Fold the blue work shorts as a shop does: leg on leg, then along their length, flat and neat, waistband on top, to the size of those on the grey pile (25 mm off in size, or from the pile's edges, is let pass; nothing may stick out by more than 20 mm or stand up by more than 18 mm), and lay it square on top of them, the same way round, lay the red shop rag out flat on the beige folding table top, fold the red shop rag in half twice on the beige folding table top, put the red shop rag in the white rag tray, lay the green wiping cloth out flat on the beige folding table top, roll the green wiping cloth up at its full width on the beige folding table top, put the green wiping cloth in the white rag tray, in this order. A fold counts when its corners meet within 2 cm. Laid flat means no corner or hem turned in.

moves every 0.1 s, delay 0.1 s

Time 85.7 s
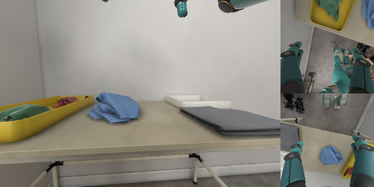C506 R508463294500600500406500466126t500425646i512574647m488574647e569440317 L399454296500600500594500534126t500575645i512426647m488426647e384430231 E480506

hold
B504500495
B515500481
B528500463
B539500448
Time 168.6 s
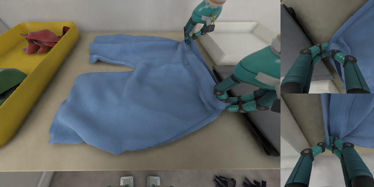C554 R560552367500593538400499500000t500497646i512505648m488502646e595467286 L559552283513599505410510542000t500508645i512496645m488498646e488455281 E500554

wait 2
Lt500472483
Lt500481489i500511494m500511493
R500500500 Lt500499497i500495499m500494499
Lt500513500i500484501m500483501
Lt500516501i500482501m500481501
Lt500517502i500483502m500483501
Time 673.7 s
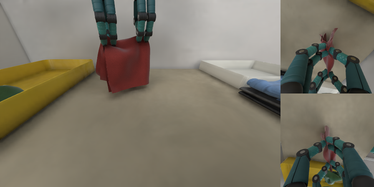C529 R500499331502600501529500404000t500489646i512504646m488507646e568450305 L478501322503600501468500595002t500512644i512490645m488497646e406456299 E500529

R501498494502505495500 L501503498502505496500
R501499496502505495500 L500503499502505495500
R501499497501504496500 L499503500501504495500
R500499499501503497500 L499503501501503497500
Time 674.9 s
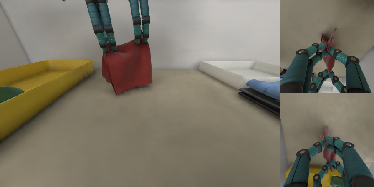C529 R498500334513599503518501402000t500489646i512504646m488507646e560449305 L477505328514599504479499598001t500512644i512490645m488497646e401461296 E500529

R497503511 L496504511
R497504510 L497504510
R498503509 L498504509
R499502507 L499503508
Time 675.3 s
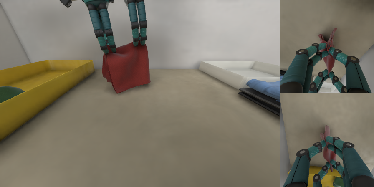C529 R497502339513599503518501402000t500489646i512504646m488507646e556450305 L475506333514599504479499598001t500512644i512490645m488497646e402462297 E500529

R499502506 L499502506
hold
hold
hold
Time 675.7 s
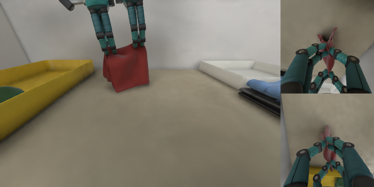C529 R496503342513599503518501402000t500489646i512504646m488507646e555451305 L475507335514599504479499598001t500512644i512490645m488497646e402463297 E500529

hold
hold
hold
hold
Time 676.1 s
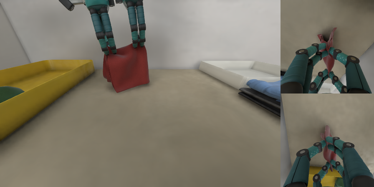C529 R496503342513599504518501402000t500489646i512504646m488507646e555451305 L475507335514599504479499598001t500512644i512490645m488497646e402463297 E500529

hold
hold
hold
R499500502 L499500502500500501500
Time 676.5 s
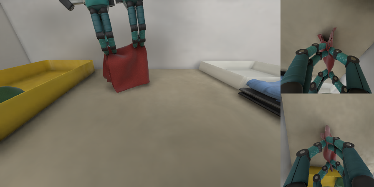C529 R496503342513599504518501402000t500489646i512504646m488507646e555451305 L475507335514599504479499598001t500512644i512490645m488497646e402463297 E500529

R499500503500500501500 L498500503499500502500
R499500505499500503500 L498499505499500503500
R499501507499500504500 L498498506499500504500
R499502507499500504500 L498498506499500504500
